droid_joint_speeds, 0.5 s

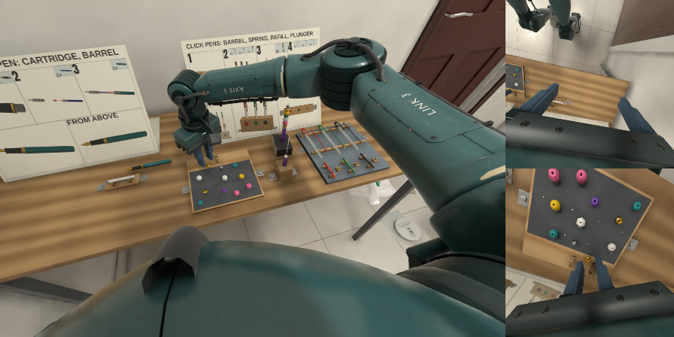R joints 90 7 -104 70 -85 77 -154, 513 -1 48, 0 0 -100, -58 81 0, 22. L joints 8 113 13 121 120 -95 33, 311 364 288, 0 0 -100, 0 100 0, 110. Torso joints 356. Base. Head -16 51. Camera 103 -21 478, 61 -18 -77, -28 -96 0

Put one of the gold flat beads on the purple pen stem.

[-0.07, -0.01, -0.03, -0.05, -0.04, -0.06, -0.03, 0.80, 0.00, 0.00, 0.00, 0.00, 0.00, 0.00, 0.00, 0.00, 0.000, 0.000, 0.000, 0.000, 0.00, 0.00]
